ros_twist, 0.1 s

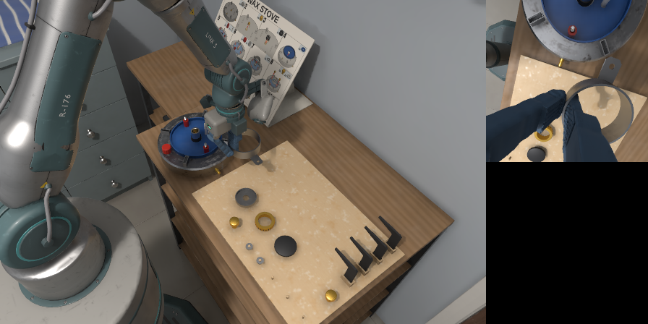R 488 25 136, 0 -1 -100, 99 -12 0, 4. Camera 70 -460 893, 43 45 -78, 72 -69 -1

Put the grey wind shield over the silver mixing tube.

twist: {linear: {x: -0.046, y: 0.213, z: 0.003}, angular: {x: 0.00, y: 0.00, z: 0.00}}
gripper: {position: 0.000}
